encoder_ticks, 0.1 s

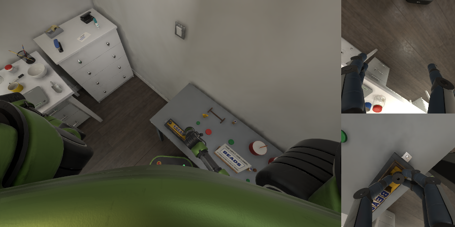R joints -35 -23 96 -29 -40 -134, 314 -100 66, -1 0 -100, -100 -9 1, 17, tips 0 -19 144, 12 17 146, -12 14 146. L joints 65 32 64 -38 -110 -74, 251 742 262, 0 0 -100, -100 0 0, 126, tips 0 75 145, 12 -74 147, -12 -74 147. Torso joints 828. Base. Camera 90 7 1029, 39 3 -92, 8 -100 0
1653,1782,3137,1721,1588,524,17,0,-19,144,12,17,146,-12,14,146,2789,2406,2779,1610,793,1204,126,0,75,145,12,-74,147,-12,-74,147,828,0,0,2048

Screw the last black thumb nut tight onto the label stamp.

1581,1820,3111,1579,1357,917,2,0,-11,142,12,9,144,-12,9,144,2790,2406,2779,1610,794,1203,126,0,75,145,12,-74,147,-12,-74,147,828,0,0,2048
